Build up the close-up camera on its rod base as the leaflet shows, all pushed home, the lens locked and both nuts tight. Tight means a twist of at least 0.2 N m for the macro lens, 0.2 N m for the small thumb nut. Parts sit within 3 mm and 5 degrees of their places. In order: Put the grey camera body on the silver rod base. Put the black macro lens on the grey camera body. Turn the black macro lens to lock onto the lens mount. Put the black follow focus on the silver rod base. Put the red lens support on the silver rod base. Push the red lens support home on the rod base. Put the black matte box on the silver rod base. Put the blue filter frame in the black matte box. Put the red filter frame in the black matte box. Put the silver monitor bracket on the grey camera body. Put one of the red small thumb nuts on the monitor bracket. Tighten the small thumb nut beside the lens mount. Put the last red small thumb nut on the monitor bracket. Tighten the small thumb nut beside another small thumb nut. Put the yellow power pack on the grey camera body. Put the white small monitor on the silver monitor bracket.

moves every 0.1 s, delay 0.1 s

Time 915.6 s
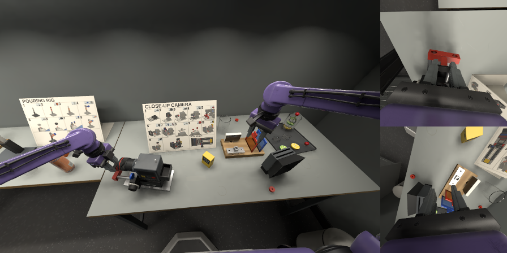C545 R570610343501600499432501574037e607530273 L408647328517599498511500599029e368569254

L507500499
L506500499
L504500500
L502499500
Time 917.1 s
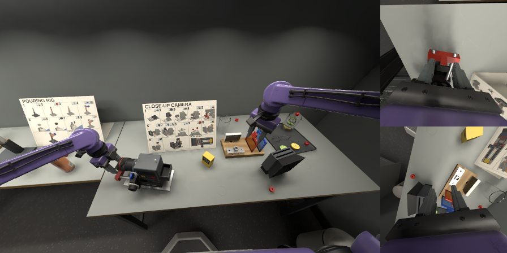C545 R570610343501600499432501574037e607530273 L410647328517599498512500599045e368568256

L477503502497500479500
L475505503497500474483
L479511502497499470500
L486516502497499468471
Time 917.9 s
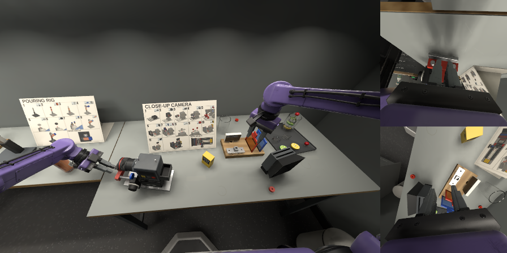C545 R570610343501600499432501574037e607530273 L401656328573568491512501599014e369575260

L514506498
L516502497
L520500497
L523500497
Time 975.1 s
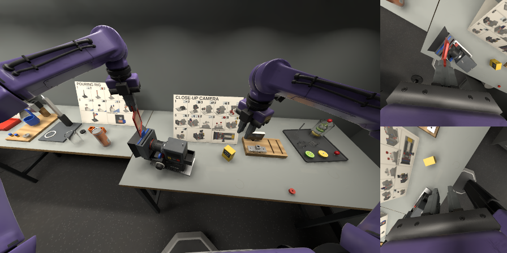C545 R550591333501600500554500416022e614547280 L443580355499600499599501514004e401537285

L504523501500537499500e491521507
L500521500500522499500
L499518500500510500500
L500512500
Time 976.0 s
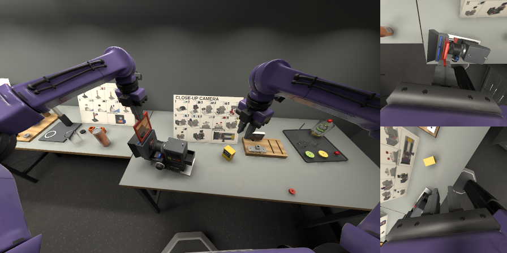C545 R550591333501600500554500416022e614547280 L445590356500600499596500472004e397546288

L500502499
L500504498501500499500
L500505498
L500504499
L500504500
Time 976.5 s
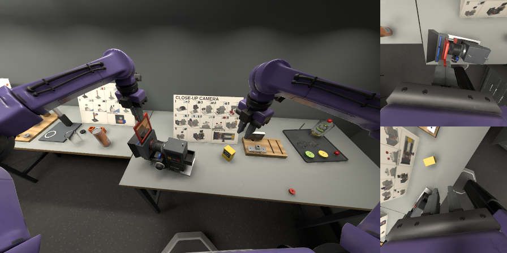C545 R550591333501600500554500416022e614547280 L445592355501600500596499472004e396546288

L500505500
L500505500
L500505500
L500505500
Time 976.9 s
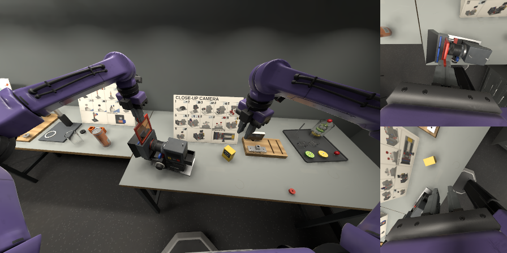C545 R550591333501600500554500416022e614547280 L445594355501600500596499472004e396547288

L500504499
L500503499
hold
L500500500
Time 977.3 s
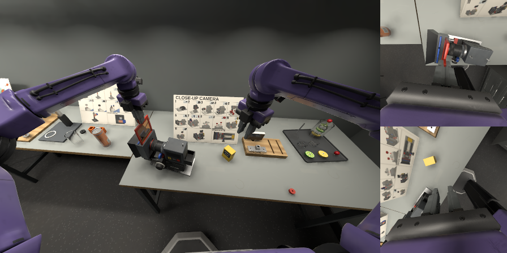C545 R550591333501600500554500416022e614547280 L445595355501600500596499472004e395548288

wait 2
L500507500
L500515500
L500524499
L500529500
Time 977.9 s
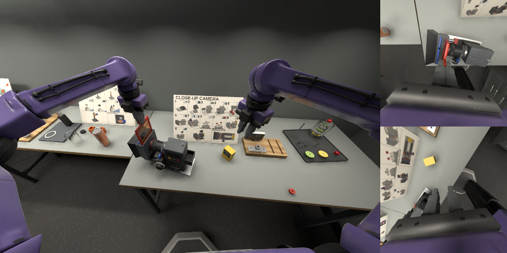C545 R550591333501600500554500416022e614547280 L445597355501600500596499472004e395549288

L500532500
L501534500e496517504
L500532499
L500530499
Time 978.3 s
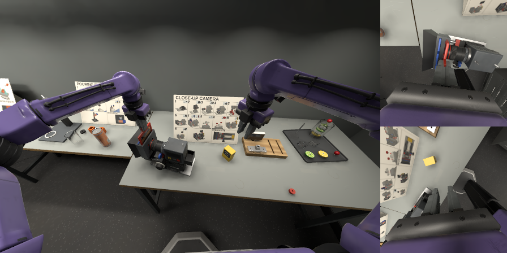C545 R550591333501600500554500416022e614547280 L445609355501600500596499472004e394553289

L500524499
L500518500
L500511500
L500507500
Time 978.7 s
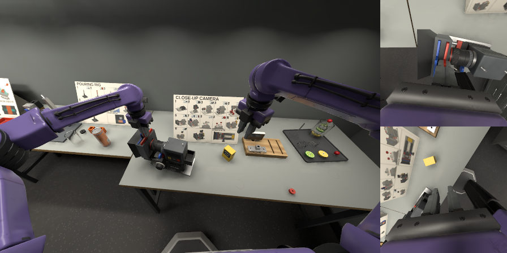C545 R550591333501600500554500416022e614547280 L445618355501600500596499472004e393557290

L500504499
hold
hold
hold
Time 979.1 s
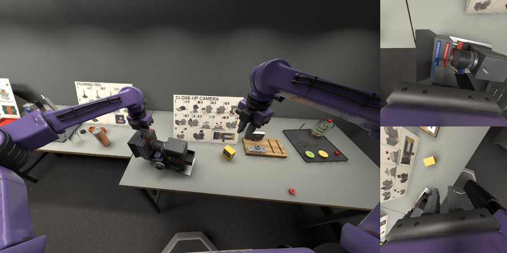C545 R550591333501600500554500416022e614547280 L445620355501600500596500472004e393558290

L501502500500500500510
L502502500500500500508
hold
hold
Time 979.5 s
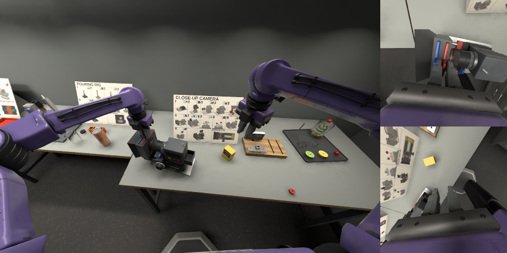C545 R550591333501600500554500416022e614547280 L446620355500600500596500472012e393558290

hold
hold
hold
R509508505500496500524 L500494500
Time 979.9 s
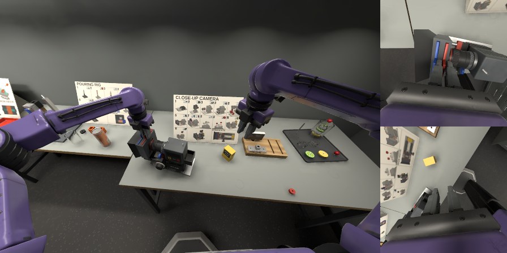C545 R550591333501600500554500416022e614547280 L446620355501600500596500472012e393558290

R520517512500491500500 L500488500
R534529521500484500500 L500479500
R544538527500479500500 L500472499
R549544530500476500500 L494464496500498500500e497488493
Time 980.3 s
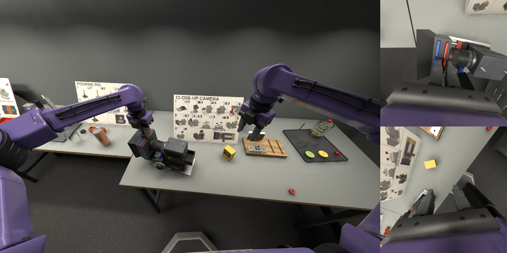C545 R556596337500600500562500421046e617551280 L446617355501600500596499472012e393557290

R551546530500476500500 L486461490499495500500
R550546530501476500500 L472462480499494500500
R549545530501476499500 L460465472500493500500
R549546530501476499500 L452469467500493500500
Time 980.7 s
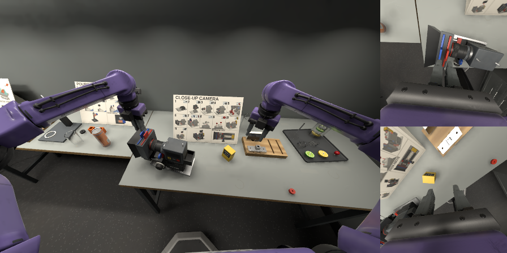C545 R573612347500600499582500443046e620562278 L441603352501600500597499477012e390552285

R548548529501476499500e500523506 L450472465499493500500
R546552528501476500500e499524506 L457479470499494501500
R541554526501476500500 L468485477499496501500
R531550520501480500500 L482493487
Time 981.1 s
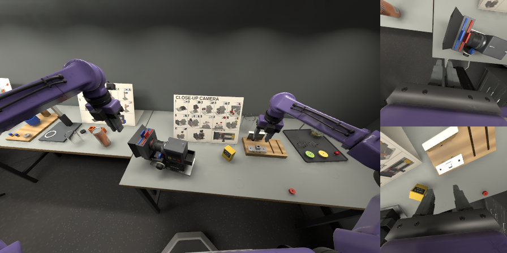C545 R591630358500600499595500470046e621570281 L425593341501600501599499485012e379551271

R520541513501484499500 L492497494
R509524506
R502510502
hold
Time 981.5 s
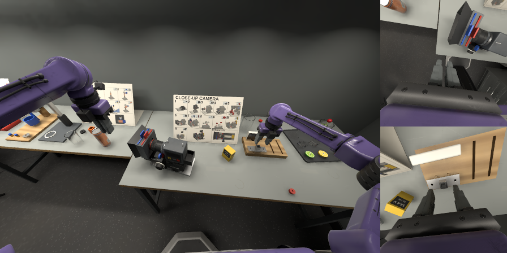C545 R599645363500600499600500490046e619575284 L420591337500600501599500487012e376551266

R499500500501500500500
R500500500
hold
R500501500
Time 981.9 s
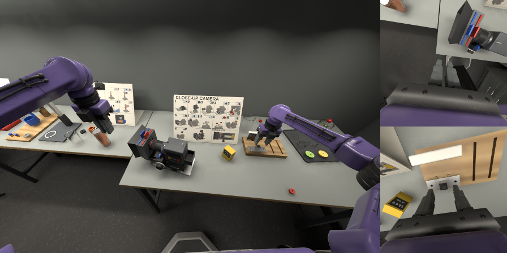C545 R599646364501600500600499491046e619575284 L420591337500600500599500487012e377551267

R500508500500500501500
R499516500500499502500
R499525500
R500528500
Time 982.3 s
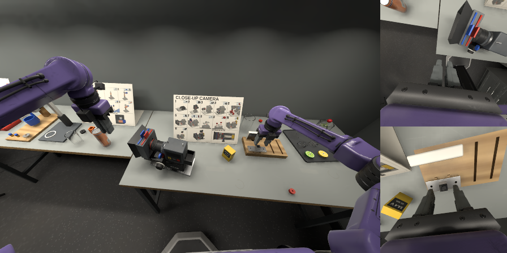C545 R599648364499600500600501491046e619576284 L420591337500600500599500487012e377551267

R500524500
R500517500
R500509500
hold
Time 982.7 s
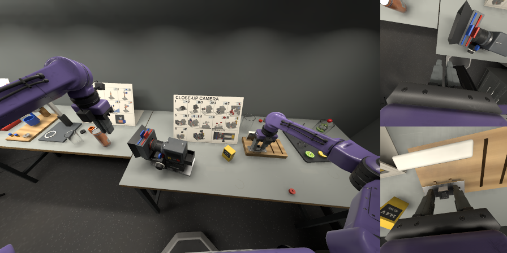C545 R599657364499600500600501492046e618578285 L420591337500600500599500487012e376551266

hold
hold
R500499500500500500460
R500499500500500500460
R500499500500500500462
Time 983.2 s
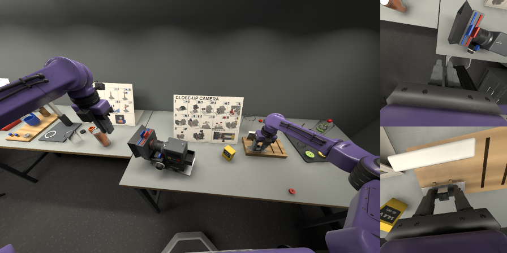C545 R599658364499600500600501492038e618579285 L420591337500600500599500487012e376551266

R500500500
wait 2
R500490500
R498480499e503497496
R486467498500501500500
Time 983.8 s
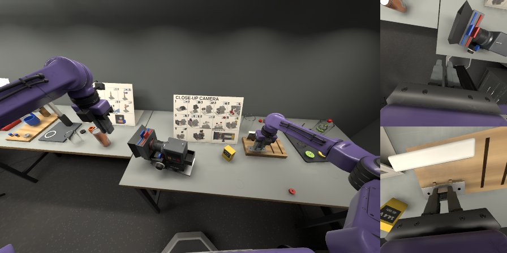C545 R599657364499600500600501492022e618578285 L420591337500600500599500487012e376551266

R471462494500502500500
R453458492500503500500
R440458490500503500500
R432459490499503500500e488484514
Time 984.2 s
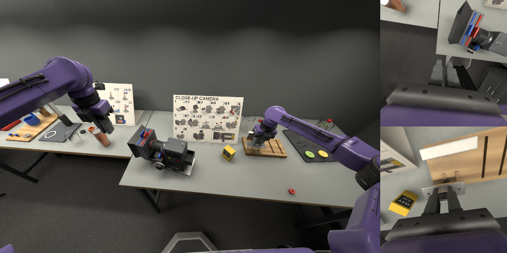C545 R591645362499600501599501490022e619574284 L420591337500600500599500487012e376551267

R429461489499503500500
R429463489499503500500
R428464488499503500500
R428465488499503500500e471479524
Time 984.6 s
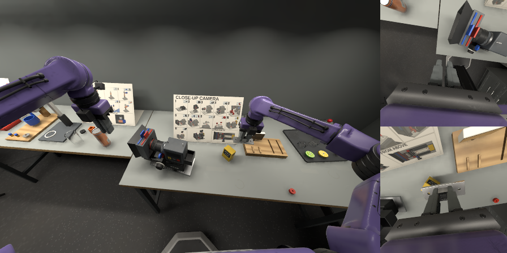C545 R566630359499600501599501486022e614568289 L420591337500600500599500487012e377551266

R427466488500503500500e467479524
R427468488500503500500e462478524
R427469488500503500500e458476522
R427470488500503500500e453476521
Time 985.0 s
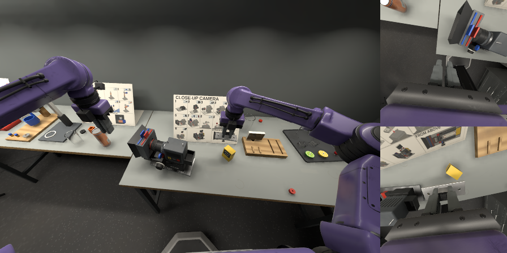C545 R540618354500600500598500482022e602560298 L420591337500600500599500487012e377551267

R426471488500503501500e450477518
R426473488500503501500e445479516
R425476488500503500500e441482512
R424482488500503500500e437486510
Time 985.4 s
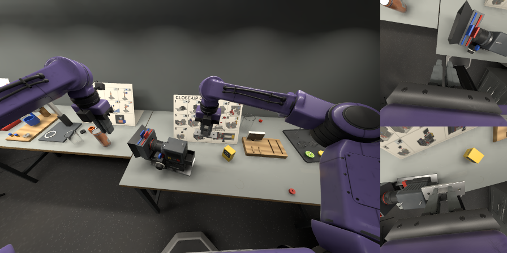C545 R514608350500600500598500478022e584551305 L420591337500600500599500487012e377551266

R425492488500503500500e437493507
R438508490500503501500
R455522493501503501500 L500500500
R477526497
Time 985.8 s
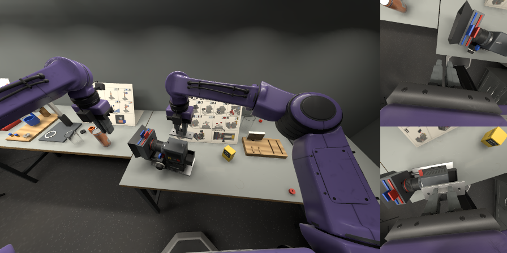C545 R487604346501600499597499474022e562548308 L420591337500600500599500487012e377551267

R492523499
R500514500
hold
hold
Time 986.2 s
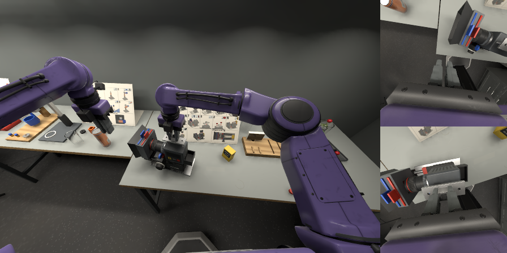C545 R481613345500600500596500473022e557551309 L420591337500600500599500487012e377551266

hold
hold
R501502501
R502504501501500499500
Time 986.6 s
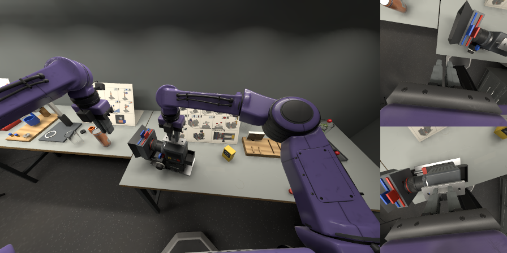C545 R481613345500600500596500473022e557552309 L420591337500600500599500487012e377551267

R502506500
R501506499
R501506499
R500506500
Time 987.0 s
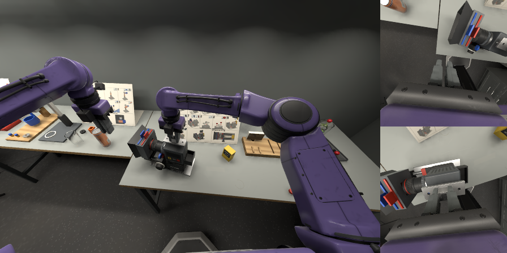C545 R481615345501600501596499473022e557552309 L420591337500600500599500487012e377551266

R500506500
R500506500
R501506500
R500506500
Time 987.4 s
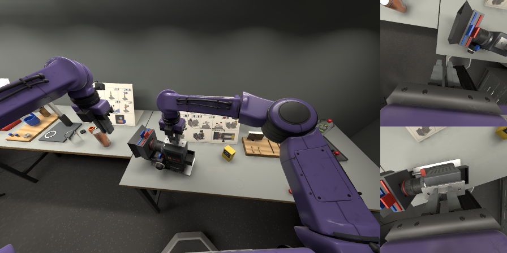C545 R481617345501600501596499473022e557553310 L420591337500600500599500487012e377551267

R500506500e501507502
R500506500
R500505500
R500505500
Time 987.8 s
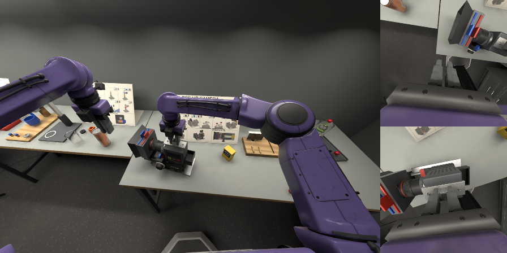C545 R482619345501600501596499473022e557555310 L420591337500600500599500487012e377551267

R500504500
hold
R500500500
hold
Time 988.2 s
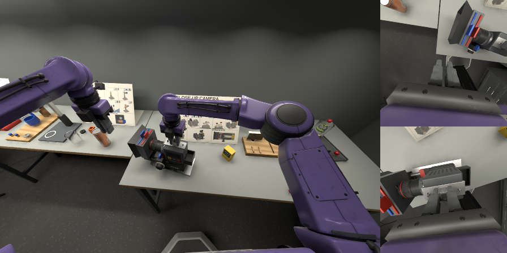C545 R481621345500600501596500473022e557555311 L420591337500600500599500487012e377551267

hold
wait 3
R500500500500500500518
hold
hold
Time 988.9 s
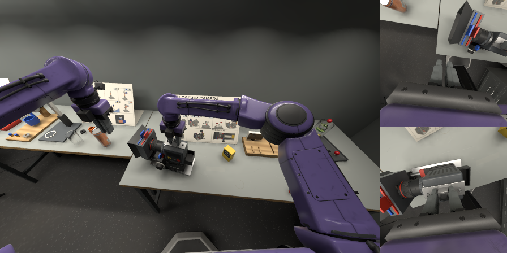C545 R481620345501600501596500473040e557555310 L420591337500600500599500487012e377551267

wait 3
R500495500
R500490500
R500482499
R502476498
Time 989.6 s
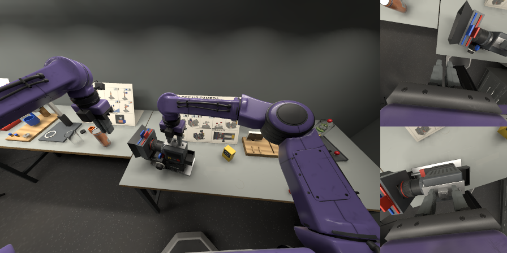C545 R481619345501600501596500473039e557554310 L420591337500600500599500487012e377551266

R513472496
R527472491
R546479486e547486492
R558487482e558491489
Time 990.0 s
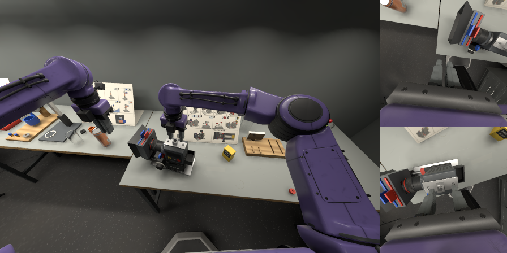C545 R486610344501600501596500473039e562549308 L420591337500600500599500487012e377551267

R556494483e555496488
R544498486
R525500492
R510501496
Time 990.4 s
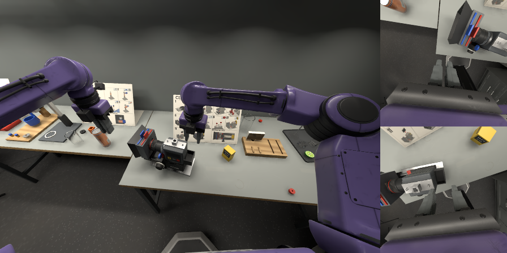C545 R503607338500600502596501472039e580547304 L420591337500600500599500487012e376551267

R502501499
hold
hold
hold
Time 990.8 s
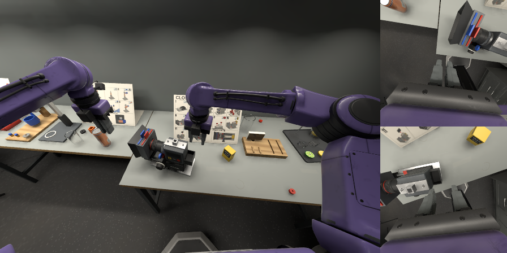C545 R507607337501600501596500473039e584546303 L420591337500600500599500487012e377551266

hold
hold
R500500500
R501500500
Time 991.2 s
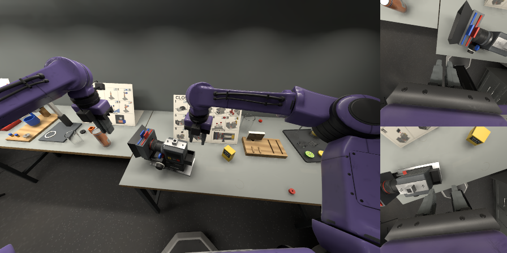C545 R507607337501600501596500473039e583546303 L420591337500600500599500487012e376551267

hold
hold
hold
hold
